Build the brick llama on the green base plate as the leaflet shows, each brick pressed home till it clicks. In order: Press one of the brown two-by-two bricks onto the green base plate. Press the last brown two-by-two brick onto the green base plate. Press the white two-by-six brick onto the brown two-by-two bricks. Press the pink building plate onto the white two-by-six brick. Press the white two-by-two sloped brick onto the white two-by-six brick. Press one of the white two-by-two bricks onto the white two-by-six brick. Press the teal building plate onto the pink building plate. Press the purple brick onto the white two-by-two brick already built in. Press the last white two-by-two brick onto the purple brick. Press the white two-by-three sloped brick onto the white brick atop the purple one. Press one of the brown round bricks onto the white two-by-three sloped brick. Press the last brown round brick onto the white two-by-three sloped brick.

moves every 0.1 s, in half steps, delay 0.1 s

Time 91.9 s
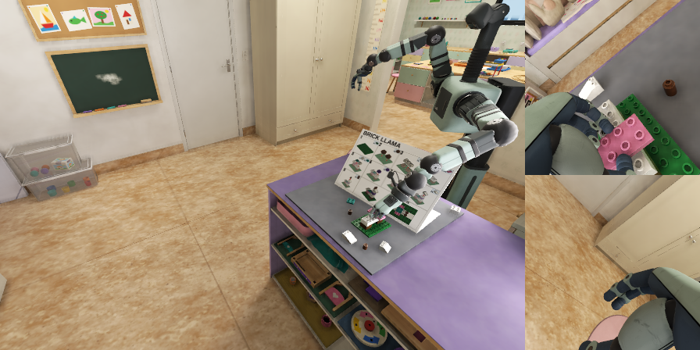C532 R649601660501600500473500596047t513509604i520569605m505569605r492534555e716525604 L611670437494596528587491549016t513482591i514442591m506462553r492464546e696584441

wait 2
Lt500497499i500503499
Lt500501500i500501500
Li500499500
hold
L504496500t500501500i500498500
Lt500502500
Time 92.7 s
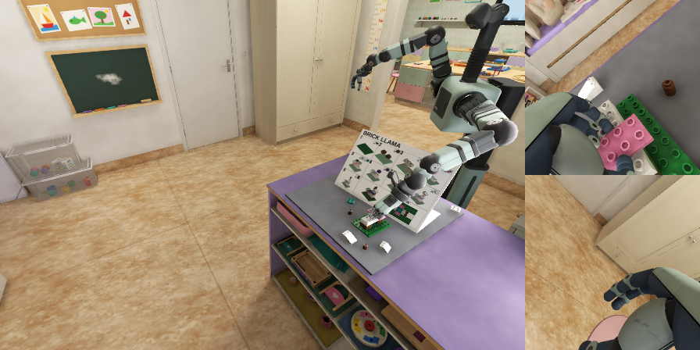C532 R649601660501600500473500596047t513509604i520569605m505569605r492534555e716525604 L611670438495596528587491549018t513482591i514441591m506462553r492464546e696584441

Lt499506500i499495500
Li499492500m500501504r500501504
Li499492500m500500505
Li499494500m500500506r500501504
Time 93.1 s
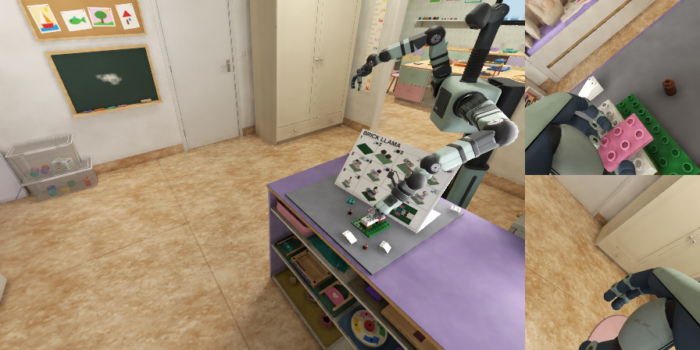C532 R649601660501600500473500596047t513509604i520569605m505569605r492534555e716525604 L611670437495596528587491549026t513488591i513435591m506463555r492465548e696584441

L504494503t500500499m500500505r500501505
L504490503i500501500m500501504
L504484503r500500504
L504478500i500502500m500500502r500500502
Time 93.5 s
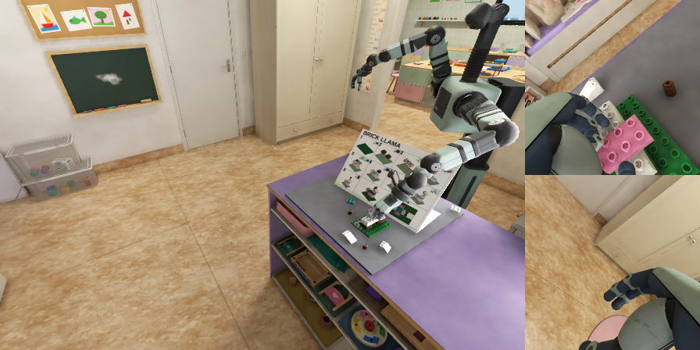C532 R649601660501600500473500596047t513509604i520569605m505569605r492534555e716525604 L611669438495596528587491549028t513488590i513432591m506464561r492466554e696584441

L503478501483502497500
L503484505454504492500i500501500
L502488508448504490500
L504492507471502494500
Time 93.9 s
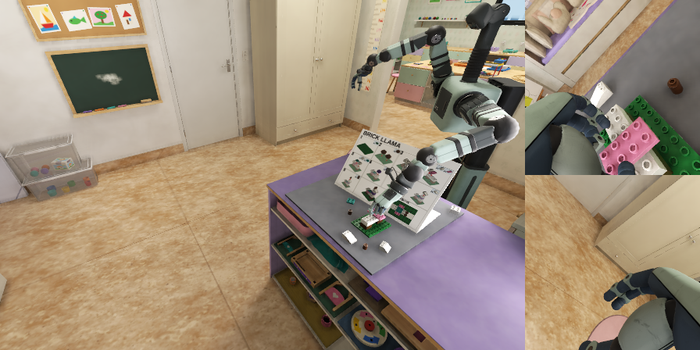C532 R649601660501600500473500596047t513509604i520569605m505569605r492534555e716525604 L611665437499600503588499548027t513488590i513433591m506463563r492466555e693579443

hold
hold
hold
hold
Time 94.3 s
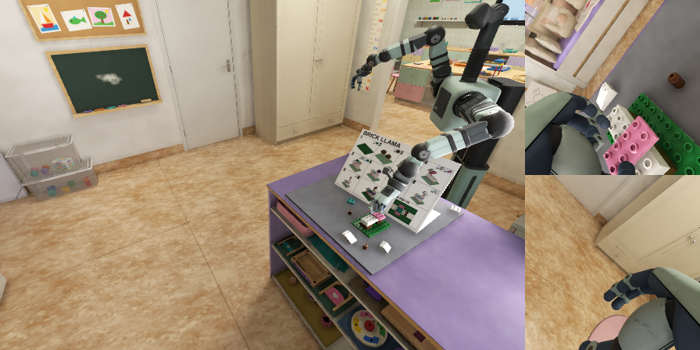C532 R649601660501600500473500596047t513509604i520569605m505569605r492534555e716525604 L611665437500600500588500548027t513488590i513433591m506463563r492466555e692578444

Lt500499500i500502500
Lt501495500i501505500
Lt501492500i501508500
Lt502490500i501510500
